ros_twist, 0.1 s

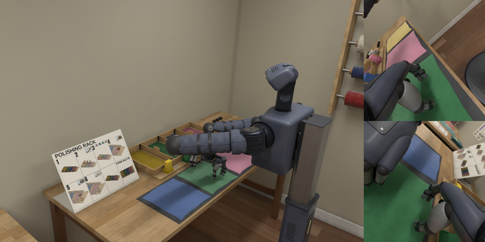R 510 -2 46, 0 0 -100, 5 100 0, 56, tips 15 11 124, 24 83 125, 6 83 125, -10 40 66, -21 39 60. L 354 7 39, -1 0 -100, 6 100 0, 53, tips 15 -13 124, 24 -81 126, 6 -81 125, -10 -40 66, -21 -39 60. Base. Camera -489 1371 1009, 59 -71 -38, -76 -65 4

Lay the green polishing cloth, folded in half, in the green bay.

right_twist: {linear: {x: 0.003, y: -0.002, z: -0.069}, angular: {x: 0.00, y: 0.00, z: 0.00}}
right_gripper: {position: 0.051}
right_thumb: {thumb_x: -0.004, thumb_y: -0.069, thumb_z: 0.005}
right_index: {index_x: 0.004, index_y: 0.022, index_z: 0.000}
right_middle: {middle_x: 0.005, middle_y: 0.030, middle_z: 0.004}
right_ring: {ring_x: 0.005, ring_y: 0.000, ring_z: 0.013}
right_little: {little_x: 0.000, little_y: 0.000, little_z: 0.000}
left_twist: {linear: {x: 0.001, y: 0.004, z: -0.052}, angular: {x: 0.00, y: 0.00, z: 0.00}}
left_gripper: {position: 0.055}
left_thumb: {thumb_x: 0.000, thumb_y: 0.000, thumb_z: 0.000}
left_index: {index_x: 0.000, index_y: 0.000, index_z: 0.000}
left_middle: {middle_x: 0.000, middle_y: 0.000, middle_z: 0.000}
left_ring: {ring_x: 0.000, ring_y: 0.000, ring_z: 0.000}
left_little: {little_x: 0.000, little_y: 0.000, little_z: 0.000}
cmd_vel: {linear: {x: 0.000, y: 0.000}, angular: {z: 0.00}}
